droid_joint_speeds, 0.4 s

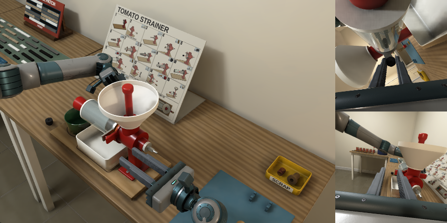R joints 17 30 -15 117 -68 65 -55, 487 -54 218, 0 100 -1, 100 0 0, 35. L joints 65 32 -69 56 150 -89 151, 654 116 172, -34 -93 -16, 41 0 -91, 25. Torso joints 702. Base. Camera 93 -508 888, 58 49 -65, 65 -76 2

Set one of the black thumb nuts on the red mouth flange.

[0.00, 0.00, 0.00, 0.00, 0.00, 0.00, 0.00, 0.73, -0.01, 0.04, 0.05, 0.15, -0.13, 0.13, -0.24, 1.00, 0.000, 0.000, 0.000, 0.000]
